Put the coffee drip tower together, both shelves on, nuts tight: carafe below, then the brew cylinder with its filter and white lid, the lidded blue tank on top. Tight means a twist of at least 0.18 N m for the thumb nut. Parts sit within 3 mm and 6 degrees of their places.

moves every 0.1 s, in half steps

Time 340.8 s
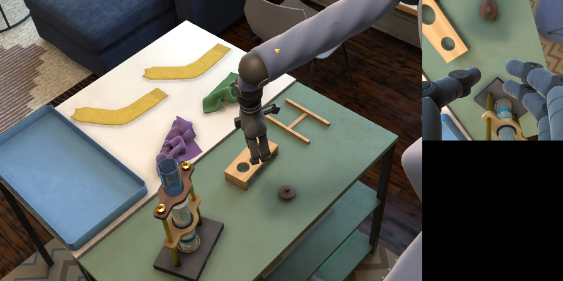C547 R495825533500600500529500404030t500473677i515526678m485526678e595700548

R545576529e542530530
R544576530e540532529
R542576530e539532526
R540578529
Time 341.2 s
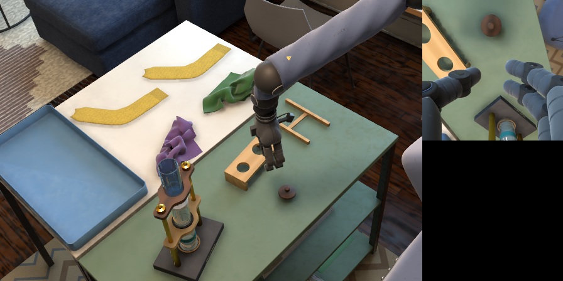C547 R506841539500600500529500404030t500473677i515526678m485526678e601708555

R541578527
R542578525
R538578524e539554531
R527582517e534568533
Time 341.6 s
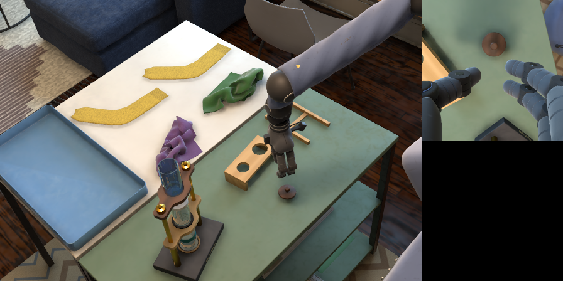C547 R515857545500600500529500404030t500473677i515526678m485526678e607720561

R517584511e519566527
R509578506e507544516
R500564500e501528509
R497550497e501524507
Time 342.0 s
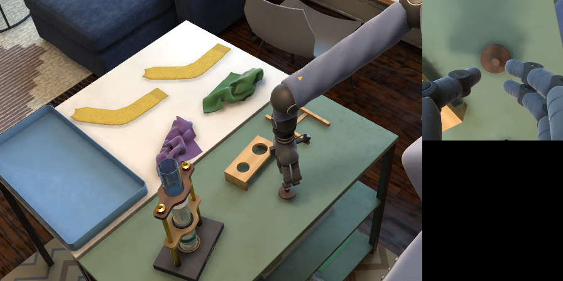C547 R518873546500600500529500404030t500473677i515526678m485526678e607732565

R498536499
R499522502
hold
hold
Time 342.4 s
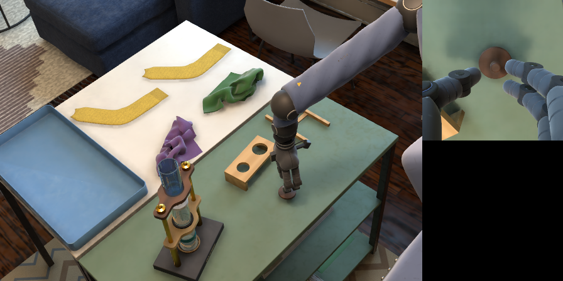C547 R518878546500600500529500404030t500473677i515526678m485526678e606736566

hold
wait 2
R498502499
hold
hold
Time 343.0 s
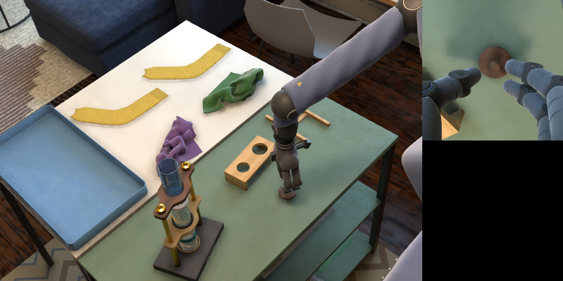C547 R518877546499600500529500404030t500473677i515526678m485526678e606735566

hold
R497506501499500497500
R497512501
R497516501
R499516502
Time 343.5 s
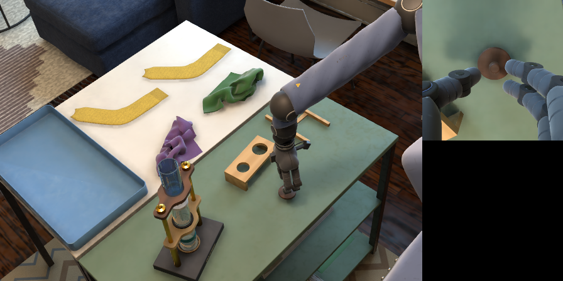C547 R518879546501600500529499404030t500473677i515526678m485526678e605736566

R499514502
R499514502
R497514501
R498514499
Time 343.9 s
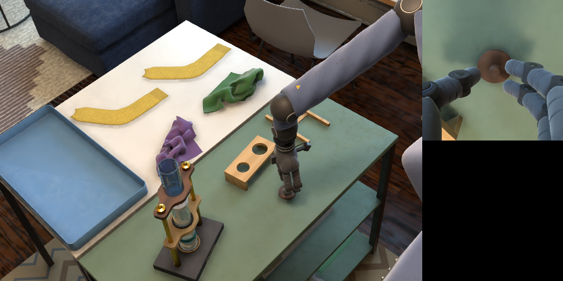C547 R518881546501600500529500404030t500473677i515526678m485526678e605738567

R498514499
R497516501
R496514500
R496512500
